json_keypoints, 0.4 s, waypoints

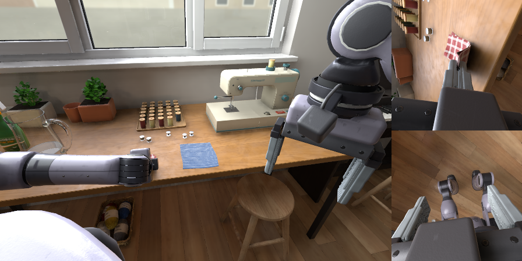R 403 27 1015, 0 0 -100, 0 -100 0, 94. L 419 453 816, 57 56 -60, -43 -42 -80, 3. Camera 132 51 1229, 70 49 -52, 57 -82 0
{"right": {"points": [402.5, 26.8, 1134.7, 402.6, 83.8, 1014.7, 402.6, -30.2, 1014.7]}, "left": {"points": [350.8, 385.4, 888.1, 413.9, 448.0, 806.7, 423.6, 457.6, 824.9]}}

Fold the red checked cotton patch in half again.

{"right": {"points": [402.6, 26.8, 1134.7, 402.7, 83.8, 1014.7, 402.7, -30.2, 1014.7]}, "left": {"points": [373.5, 407.4, 911.0, 424.2, 457.5, 813.7, 437.2, 470.5, 830.3]}}
